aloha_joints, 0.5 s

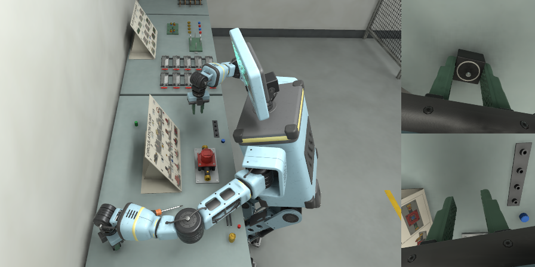R joints 105 49 -75 115 -92 100 124, 450 -221 124, 0 0 -100, -85 -52 1, 34. L joints 99 59 -80 57 85 -84 53, 549 566 22, -1 0 -100, -82 57 1, 33. Torso joints 428. Base. Camera 88 1047 1260, 18 -69 -70, -95 -30 4
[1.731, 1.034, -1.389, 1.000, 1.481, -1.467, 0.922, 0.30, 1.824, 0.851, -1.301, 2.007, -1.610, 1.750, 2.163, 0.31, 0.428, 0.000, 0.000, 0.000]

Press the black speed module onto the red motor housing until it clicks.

[1.765, 1.201, -1.351, 1.435, 1.483, -1.570, 1.114, 0.22, 1.824, 0.850, -1.301, 2.006, -1.611, 1.750, 2.162, 0.31, 0.428, 0.000, 0.000, 0.000]
